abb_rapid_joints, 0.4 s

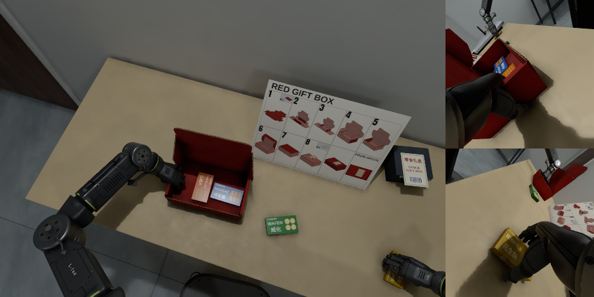R joints 105 100 -130 91 131 -57 -107, 350 -485 16, 17 -3 -98, 27 96 2, 70, tips 13 -2 104, 17 81 105, 3 80 105, -10 80 102, -23 80 90. L joints 53 59 -65 86 109 -72 -80, 473 270 14, 0 0 -100, 10 99 0, 3, tips 13 -32 104, 18 -48 104, 4 -48 103, -11 -48 104, -23 -48 92. Torso joints 662. Base. Camera 220 43 1027, 38 8 -92, 21 -98 0
T_ROB_R: MoveAbsJ [105.2,99.9,-130.2,91.4,130.9,-57.2,-106.7], vmax, fine, tool0;
T_ROB_R: g_MoveTo 70.1;
T_ROB_R: Set_thumb [12.6,-2.2,104.3];
T_ROB_R: Set_index [17.4,80.6,105.3];
T_ROB_R: Set_middle [3.2,80.4,105.3];
T_ROB_R: Set_ring [-10.1,80.5,101.7];
T_ROB_R: Set_little [-22.5,79.8,89.8];
T_ROB_L: MoveAbsJ [53.0,58.8,-64.8,86.3,108.8,-72.2,-79.7], vmax, fine, tool0;
T_ROB_L: g_MoveTo 3.4;
T_ROB_L: Set_thumb [12.9,-32.1,103.7];
T_ROB_L: Set_index [18.3,-48.1,103.8];
T_ROB_L: Set_middle [4.4,-48.1,103.3];
T_ROB_L: Set_ring [-10.6,-48.4,103.5];
T_ROB_L: Set_little [-22.8,-47.5,92.1];
Set_torso [662.5];
Set_base [0.0,0.0,0.0];

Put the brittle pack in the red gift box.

T_ROB_R: MoveAbsJ [100.6,99.4,-126.7,91.5,132.1,-56.3,-107.4], vmax, fine, tool0;
T_ROB_R: g_MoveTo 69.8;
T_ROB_R: Set_thumb [12.7,-2.1,104.3];
T_ROB_R: Set_index [17.4,80.8,105.2];
T_ROB_R: Set_middle [3.2,80.7,105.3];
T_ROB_R: Set_ring [-10.0,80.7,101.7];
T_ROB_R: Set_little [-22.9,81.6,89.0];
T_ROB_L: MoveAbsJ [53.1,58.8,-64.8,86.4,108.8,-72.3,-79.7], vmax, fine, tool0;
T_ROB_L: g_MoveTo 0.0;
T_ROB_L: Set_thumb [16.9,-61.1,87.7];
T_ROB_L: Set_index [16.3,-29.1,93.7];
T_ROB_L: Set_middle [3.9,-40.5,99.9];
T_ROB_L: Set_ring [-10.7,-46.3,102.5];
T_ROB_L: Set_little [-22.7,-47.4,92.0];
Set_torso [661.6];
